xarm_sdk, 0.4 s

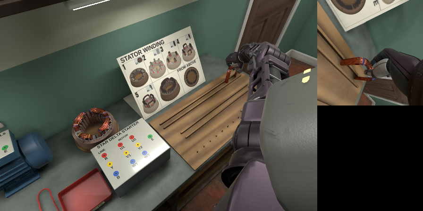R 174 -813 80, -19 -39 -90, 90 -43 0, 0, tips 13 32 105, 14 49 105, 6 37 58, -8 34 52, -18 34 46. Base. Camera 161 58 674, 32 -59 -74, -90 -43 -4
arm.set_servo_cartesian([174.2, -812.6, 80.2, -179.8, 25.8, 64.5])
arm.set_gripper_position(0)
arm.move_thumb(13.0, 32.4, 104.9)
arm.move_index(13.6, 48.9, 105.5)
arm.move_middle(5.7, 36.9, 57.9)
arm.move_ring(-8.4, 34.4, 51.6)
arm.move_little(-18.1, 34.1, 46.3)
base.move(0.0, 0.0, 0.0)

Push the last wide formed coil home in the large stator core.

arm.set_servo_cartesian([180.6, -801.7, 127.2, -179.8, 25.8, 66.6])
arm.move_thumb(13.5, 38.6, 102.7)
arm.move_index(14.3, 44.0, 104.2)
arm.move_middle(5.7, 36.9, 57.7)
arm.move_ring(-8.5, 33.6, 52.3)
arm.move_little(-17.9, 34.1, 46.3)
